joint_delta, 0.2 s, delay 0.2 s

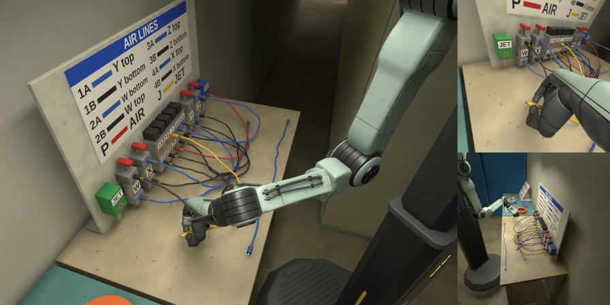R joints -91 3 99 -37 -89 106, 198 489 79, 0 39 -92, 98 -18 -7, 0, tips 22 42 128, 25 67 130, 8 54 75, -14 52 67. Torso joints 794. Base. Camera -246 604 762, 66 -36 -66, -48 -88 0

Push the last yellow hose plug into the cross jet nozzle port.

R533600410487408578500t503518491i504483490m500499501r500500500 B500500500
